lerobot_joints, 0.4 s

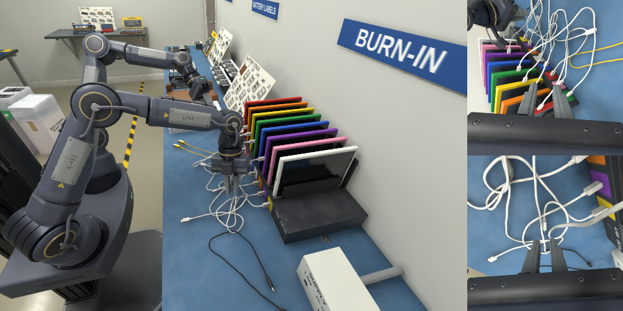R joints -46 54 -51 71 0 76 127, 545 -146 83, -3 -33 -94, 88 -46 14, 14. L joints 46 23 50 88 12 55 16, 538 189 199, 36 -70 -61, -28 55 -79, 24. Torso joints 400. Base. Camera 432 -585 607, 20 74 -64, 97 -24 1
{"right_j1.pos": -45.9, "right_j2.pos": 53.9, "right_j3.pos": -50.7, "right_j4.pos": 70.6, "right_j5.pos": -0.1, "right_j6.pos": 76.2, "right_j7.pos": 126.8, "right_grip.pos": 13, "left_j1.pos": 45.9, "left_j2.pos": 23.4, "left_j3.pos": 50.4, "left_j4.pos": 87.5, "left_j5.pos": 11.5, "left_j6.pos": 55.3, "left_j7.pos": 16.4, "left_grip.pos": 22, "t1.pos": 399.7, "forward.pos": 0.0, "left.pos": 0.0, "turn_left.pos": 0.0}

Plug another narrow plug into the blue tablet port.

{"right_j1.pos": -45.5, "right_j2.pos": 55.1, "right_j3.pos": -50.0, "right_j4.pos": 70.7, "right_j5.pos": 0.6, "right_j6.pos": 75.5, "right_j7.pos": 127.2, "right_grip.pos": 3, "left_j1.pos": 45.9, "left_j2.pos": 23.4, "left_j3.pos": 50.4, "left_j4.pos": 87.5, "left_j5.pos": 11.5, "left_j6.pos": 55.3, "left_j7.pos": 16.4, "left_grip.pos": 22, "t1.pos": 399.7, "forward.pos": -0.1, "left.pos": 0.0, "turn_left.pos": 0.0}
